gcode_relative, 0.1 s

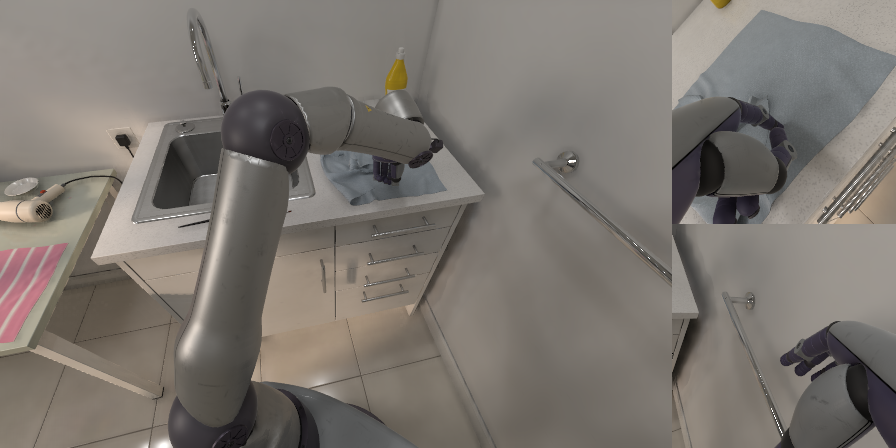R 395 -242 1225, 0 0 -100, 98 -20 0, 106, tips 16 -12 136, 28 115 137, 5 116 138, -18 116 134. L 589 162 942, -23 -11 -97, -88 -39 26, 0, tips 36 -86 104, 29 -124 132, 6 -28 83, -11 -24 77. Head 27 49. Camera 40 35 1442, 59 30 -75, 45 -89 0

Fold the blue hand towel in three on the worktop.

T2 G91 G1 X0.2 Y0.5 Z1.5
